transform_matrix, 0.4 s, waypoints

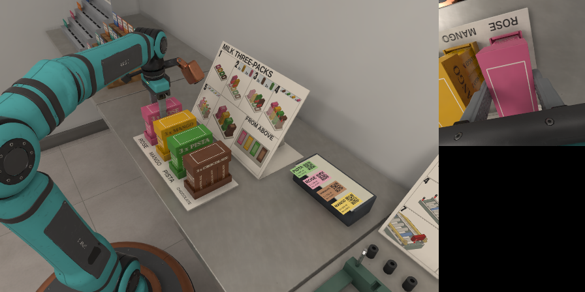R 383 285 120, 0 0 -100, -2 100 0, 55. Base. Camera 80 -555 694, 42 64 -64, 84 -54 0
matrix: -1.000 -0.021 -0.004 0.383 -0.021 1.000 -0.001 0.285 0.004 -0.001 -1.000 0.120; gripper: 0.055
base: 0.000 0.000 0.000

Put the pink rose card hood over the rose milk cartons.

matrix: -1.000 -0.021 -0.004 0.383 -0.021 1.000 -0.002 0.285 0.004 -0.002 -1.000 0.120; gripper: 0.068
